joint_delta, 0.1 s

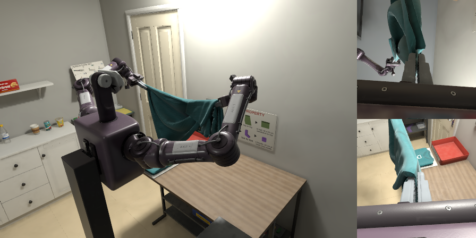R joints 118 68 -86 87 -70 56 61, 513 -236 712, 20 86 -46, 97 -22 0, 3. L joints 149 61 -136 69 -73 80 37, 511 344 713, 20 -86 -47, 98 22 1, 3. Torso joints 945. Base. Camera -372 -880 1100, 63 67 -39, 71 -70 -7

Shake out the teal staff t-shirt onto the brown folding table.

R499496498495500501498497 L495496499495503503500502 B496500500
